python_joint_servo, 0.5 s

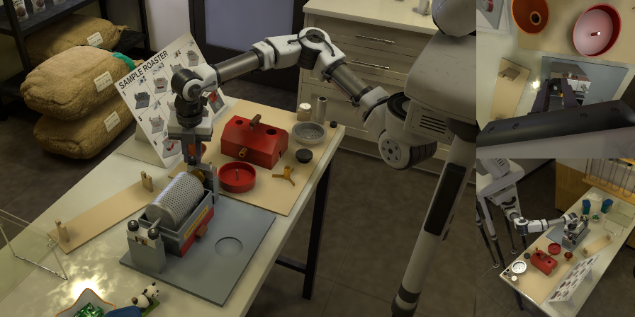R joints 25 109 -93 93 -71 85 129, 737 205 145, 0 0 -100, -88 -47 -1, 22. Torso joints 686. Base. Camera 73 991 947, 43 -66 -62, -84 -55 0
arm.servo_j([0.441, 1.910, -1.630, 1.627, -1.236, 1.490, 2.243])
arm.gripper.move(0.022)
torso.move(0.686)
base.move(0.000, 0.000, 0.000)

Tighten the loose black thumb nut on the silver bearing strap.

arm.servo_j([0.438, 1.966, -1.683, 1.626, -1.175, 1.434, 2.822])
arm.gripper.move(0.037)
